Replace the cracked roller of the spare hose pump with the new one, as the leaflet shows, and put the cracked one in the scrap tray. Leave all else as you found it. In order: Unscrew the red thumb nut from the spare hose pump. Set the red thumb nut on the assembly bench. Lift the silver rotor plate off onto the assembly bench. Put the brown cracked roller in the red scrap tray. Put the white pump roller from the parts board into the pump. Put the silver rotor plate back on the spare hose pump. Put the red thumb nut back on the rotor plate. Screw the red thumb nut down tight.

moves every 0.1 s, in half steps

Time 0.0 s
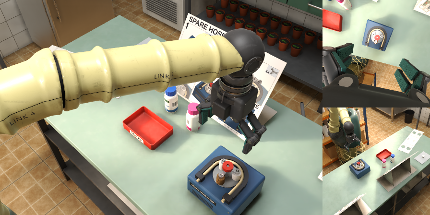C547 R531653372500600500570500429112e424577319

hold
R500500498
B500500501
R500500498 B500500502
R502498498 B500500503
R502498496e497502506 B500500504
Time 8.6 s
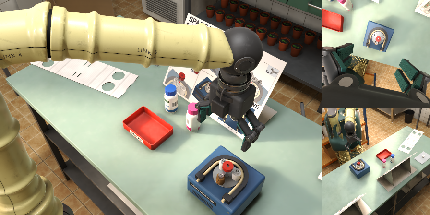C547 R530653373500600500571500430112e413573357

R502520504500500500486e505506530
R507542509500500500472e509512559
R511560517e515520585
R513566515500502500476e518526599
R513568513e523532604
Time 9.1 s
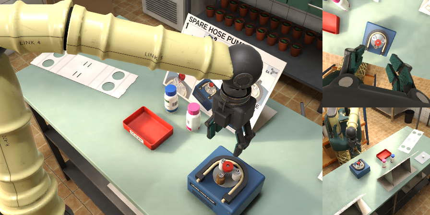C547 R533666376500600501571501429070e416577374

R513566515500500500486e525536600
R513558513498500500500e524538588
R511548511e520534573
R506526505
hold
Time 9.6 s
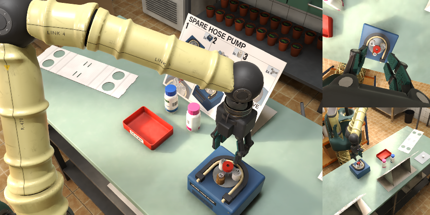C547 R536679379499600500571500429056e422585394

R498498496
hold
hold
hold
R500516500500502498497
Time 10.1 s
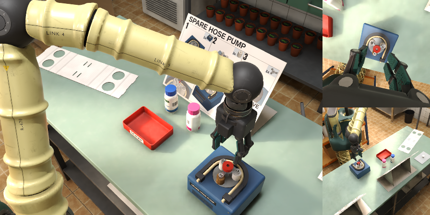C547 R535679379500600500571500429056e421585393

R502536500500502498493e511506513
R502550502
R502554500500502500495
R500550500e519506508
R498542500
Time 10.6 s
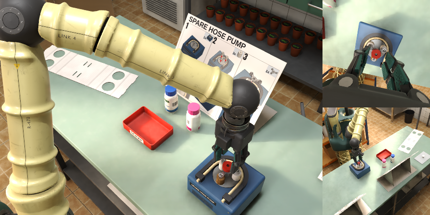C547 R536692379500600500570500428044e426587396

R500526500
hold
hold
hold
hold
hold
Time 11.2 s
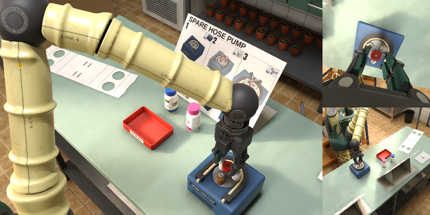C547 R536694379500600500570500428044e427587396

R498510500500500500503
R498520500500500500495e508504505
R500524500
R502522500
R500512500
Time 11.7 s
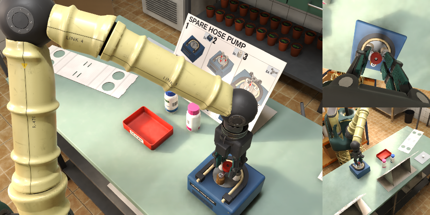C547 R536699379500600500570500428039e430588397

hold
hold
R500500498500500500490
R500500498
hold
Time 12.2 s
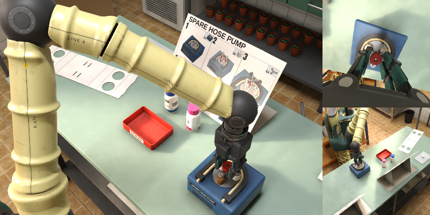C547 R536700379500600500570500428029e430588397

hold
R500498500502500498487
hold
R500498498500500500500
hold
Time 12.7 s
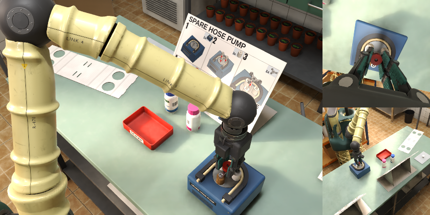C547 R536700379500600500570500428026e430587397

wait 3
R500496500
R500492500
R500490500
R500488500
R500484500
hold
hold
R500490500
R500494500e501504508
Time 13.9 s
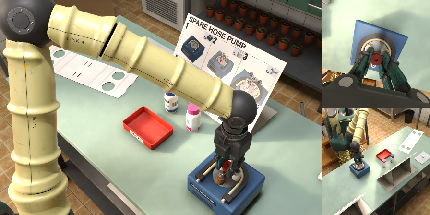C547 R536700379500600500570500428026e430587396

R500496500500494500500
R500496500500484500500
R500496500500476500500
R500496500500474500500
hold
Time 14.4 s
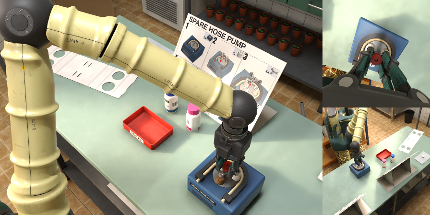C547 R536700379500600500579500439026e430585393

R500496500500494500500
hold
hold
R500496500500484500500e499496492
R500496500500470500500e499498494
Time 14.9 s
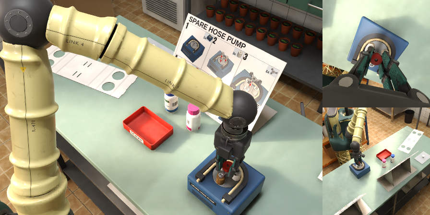C547 R536700379500600500583500444026e431585391

R500496500500464500500e499502506
R500496500500464498500e497506512
R500496500500464498500e497504510
R500496498500464500500e500500498
R500496498500464500500e500498498
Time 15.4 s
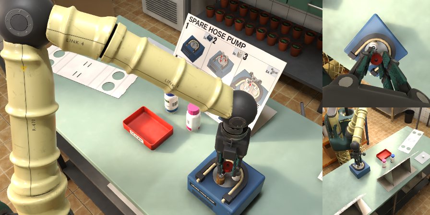C547 R536700379500600500597500474026e430585392

R500496498500464498500e498500502
R500496500500464498500e499496494
R500496500500464498500e498498496
R500496500500464498500e496502504
R500496500500466498500e498498496
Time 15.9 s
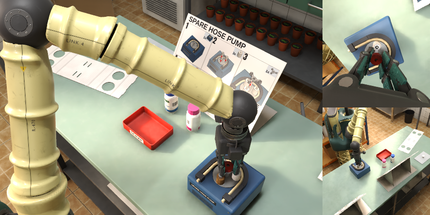C547 R536699379500600500600500506026e430585392

R500496500500466498500e500500496
R502496500500464498500e498502502
R502496500500464498500e499498494
R502496500500464498500e499498494
R502496498500464498500e496502502
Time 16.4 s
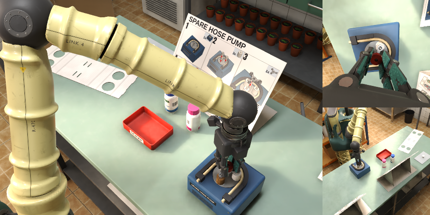C547 R536699379500600500593500538026e431585391

R502496500500464498500e498498494
R502496500500464498500e498498496
R502496498500464498500e496500502
R500496500500464498500
R500496500500464498500e502488474
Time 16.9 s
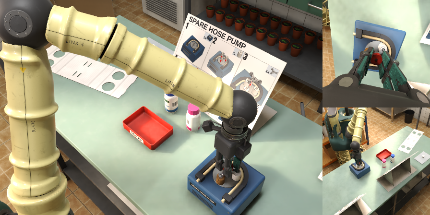C547 R536699379500600500578500563026e431584390

R500496498500464498500
R500496500500468498500
R500496500500480500500
hold
hold
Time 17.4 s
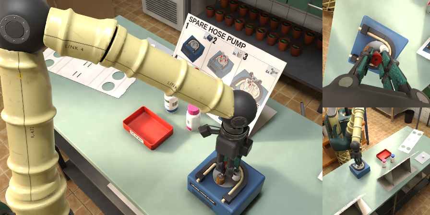C547 R536699379500600500559500581026e432581383

R500494500
hold
R502490500
R502488498
hold
R502486500
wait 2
R502486500500490498500e495496492
R502486500500480498500
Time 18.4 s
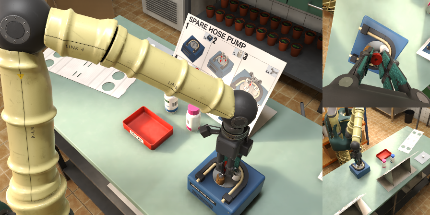C547 R536699379500600500558500581026e432581383

R502484500500476498500
R502484500500476498500e498492476
R502484500500476498500
R502482500500476498500
R502482500502476498500
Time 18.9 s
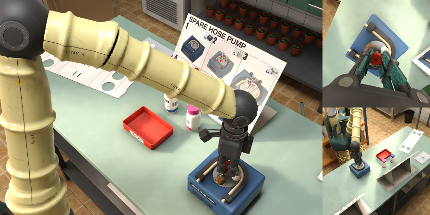C547 R536699379500600500537501593026e433579376

R500482500502478498500e496492476
R500482500500486498500
hold
hold
hold
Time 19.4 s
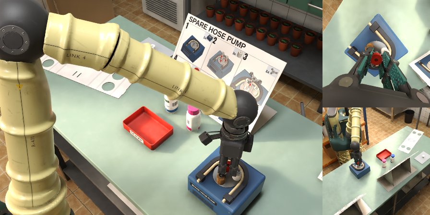C547 R536699379500600500527500596026e434578373

R500484500
R500488500
R500492500
R498496500
R498498500
R498500500500500498515
R498500500500500498514
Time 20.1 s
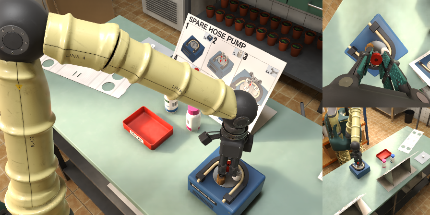C547 R536699379500600500527500596038e434578373

hold
hold
R498500498500508500500
R498500500500542500500e492514545
R498500500500580500500e483528588
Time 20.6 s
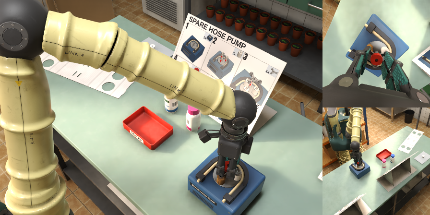C547 R536700379500600500540500592040e433579377

R500500502500598500500e483540608
R500498500502602500500e485548610
R500498498502600500500
R500500500500600500500e492560601
R500500500500600500500e497568603
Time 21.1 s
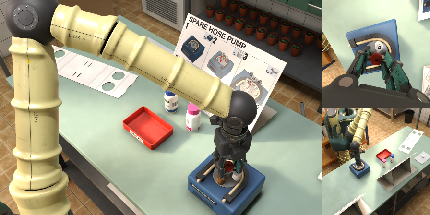C547 R536699379501600500597499523040e429592405

R500500500500600500500
R498498500500600500500e503570588
R498498498500602502500e507576586
R498500500500602502500e511578579
R500502500500600500500e514576571
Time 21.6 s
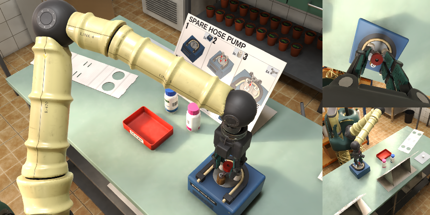C547 R536700379500600500576500435040e430612428

R500500498500600500500e516576565
R500498498500600500500e519576559
R500500500502600500500e521576554
R500500500502602500500e522576548
R498500498500602500500e524576544
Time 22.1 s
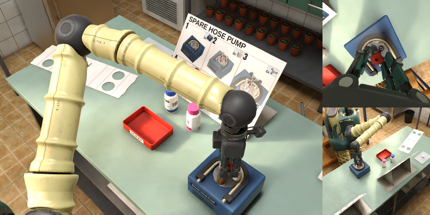C547 R536700379501600500492500400040e435632444

R498500500500600502500e525574538
R498500500502600502500e527572534
R500500498502600500500e527574530
R500498498500602500500
R498500498500602500500e528568524
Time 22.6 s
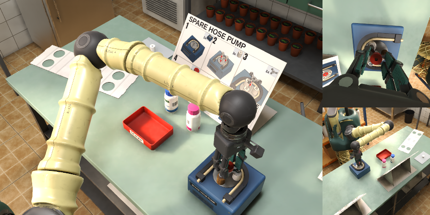C547 R536699380501600500410500457040e441652453

R500500500502600500500e530570522
R500502500502600500500e531568515
R500500498500602502500e529566512
R498498498500602500500e531562509
R500498500502600500500e531562507
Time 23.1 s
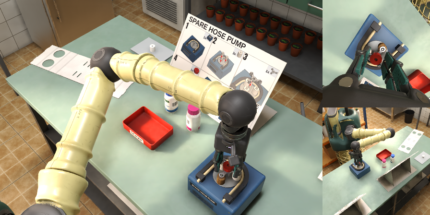C547 R536699380501600500412501547040e449671458

R500498500502600500500e531558505
R500500498502602500500e530558501
R498500498500594500500e528552500
R498500498500560500500
hold
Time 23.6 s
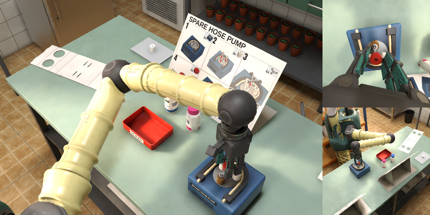C547 R536700380501600499467501594040e455685458

hold
hold
hold
R498500500500500500478
hold
hold
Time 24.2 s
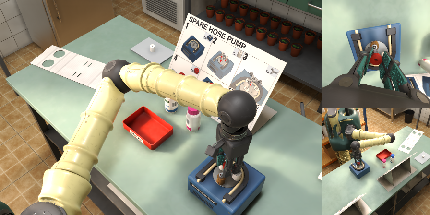C547 R536700379501600500467501594027e456685458

hold
R498498500500494500500
R498498500500466500500e492480499
R498498500500436500500e484464499
R498498500500420500500e480454498
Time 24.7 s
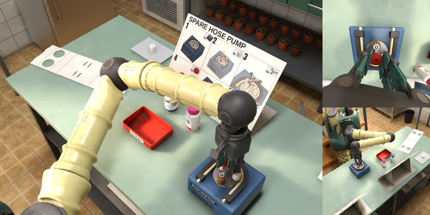C547 R536700379501600500445501584026e454681458

R498498500500416500500
R498498500500416500500e477448494
R498498500500418500500
R498498500500418500500e477448492
R498496500500416500500e477450490
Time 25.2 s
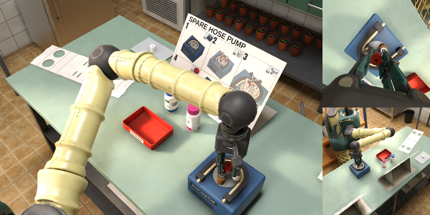C547 R536700379501600500403501523026e448667457

R498496500500416500500
R498496500500416500500e475442488
R498496500500418500500
R498496500498418500500e477444484
R498496500498416500500e478446482
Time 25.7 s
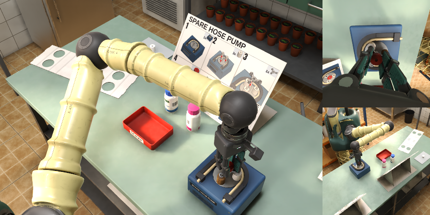C547 R536700379501600500410501456026e442652453

R498496500500416500500e478444478
R498496500500418500500
R498496500500418500500e478438472
R498496500498416500500
R498496500498416500500e479438468
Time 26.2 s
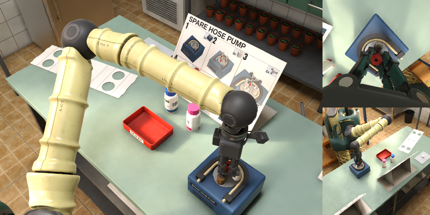C547 R536699379501600500474500404026e436636446

R498496500500418500500e481442465
R498496500500418500500
R496496500500418500500e480438458
R496496500500418500500
R496496500500418500500e484438453
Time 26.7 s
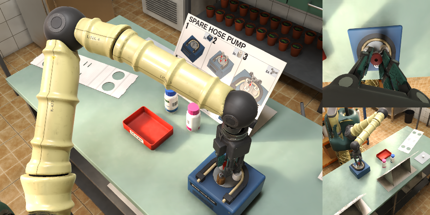C547 R536699379500600500547500412026e432619435

R496494500500416500500
R496494500500416500500e485438445
R496494498500418500500
R496494500500418500500e489440437
R496494500500418498500
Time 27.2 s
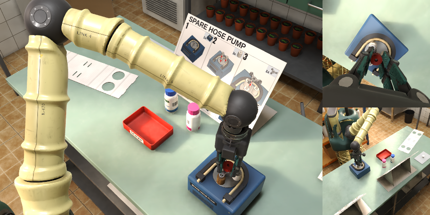C547 R536699379500600500593500462026e429603420

R496494500500418500500e494442428
R498494500500416500500e498444424
R498494500502416500500e499446420
R498494500502418500500
R498494500500418500500e505452413
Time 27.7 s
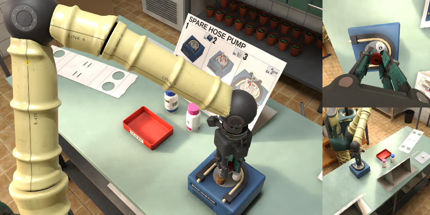C547 R536699379500600500590500544026e429589400

R498494500500418500500e507456411
R498494500502418500500e511460411
R498492500502424502500
R498492500500452500500
R498492500500482500500
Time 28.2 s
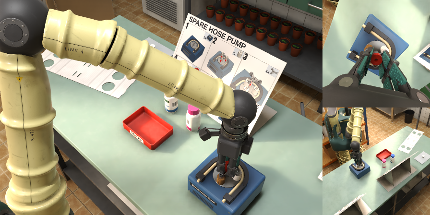C547 R536699379501600500546500589026e432580380

hold
hold
R500494500
R500496500500500500514
R500496500500500500513
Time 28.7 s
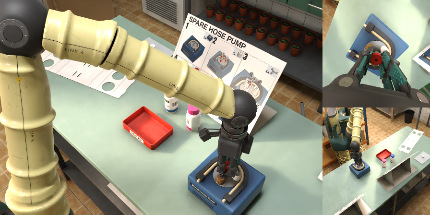C547 R536699379501600500543500590028e432580379

hold
hold
R498502498500508500500
R498500498502542500500e494518547
R498500500502582500500
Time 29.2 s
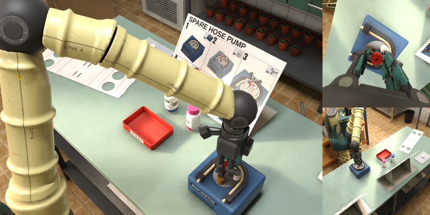C547 R536699379501600501561499579040e431581383

R500500502500600500500e487550609
R500500500500604502500
R500500500500604502500e495562607
R498500500500602500500e497568605
R498500500500602500500e498572598
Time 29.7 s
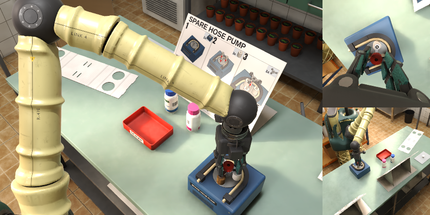C547 R536699379500600500600500495039e429596411

R500500500500604500500
R500500498500604500500e509576584
R500500498500604500500e513578579
R498500500500602500500e516580573
R498500500500602502500e518580565
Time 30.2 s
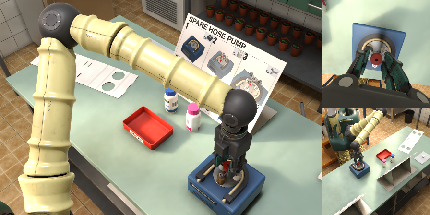C547 R536699379501600500561499420039e431617433

R498500500502604502500e521580558
R500500500502604500500
R500500500500602500500e522576548
R500500498500604500500e526582546
R500500500500604500500e527580540
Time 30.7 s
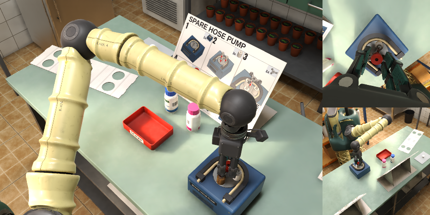C547 R536699380501600500460500408039e436638447

R500500498502604502500e529574532
R498498498502604502500e530572528
R500500498500604500500e530572526
R500500500500602500500e528570522
R500500498502602500500e532568517
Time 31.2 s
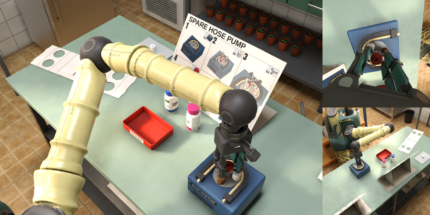C547 R536699380501600500404500472040e444658455

R500498498502604500500e531566513
R498498498500604500500e531564511
R498500500500604500500e529564510
R500500500502604500500e531562505
R500500498502602500500e532560501
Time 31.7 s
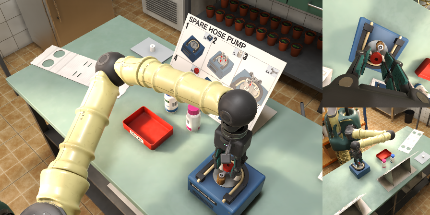C547 R536699379501600500429501570039e452676458

R498500498502596502500e530554499
R498500500500560500500
R498500500500522500500
hold
R500498498502500500478
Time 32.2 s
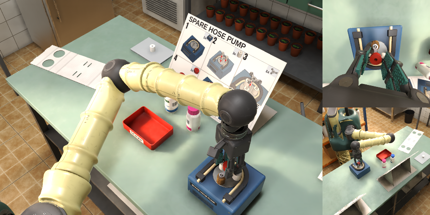C547 R536699379500600500458500591040e455684458

hold
hold
hold
R498500500500494500500
R498500500500462500500e490480501
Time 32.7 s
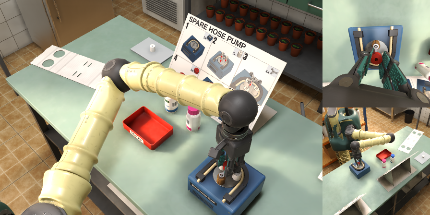C547 R537699379501600500454500589027e456683458

R498500500498428500500e480462500
R498500500498410500500e474448498
R498500500500406500500e472446496
R498500500500406500500e471444494
R498498500500406500500e471442492
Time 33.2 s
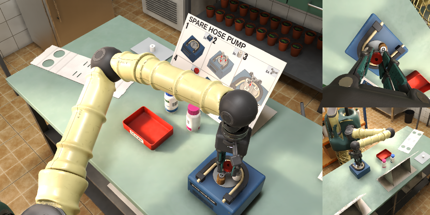C547 R536699379500600500404500526026e449670457

R498498498500406500500e471440490
R498498498500408500500
R498498498500408500500e473438486
R498498498500408498500
R500498500500408498500e474436480
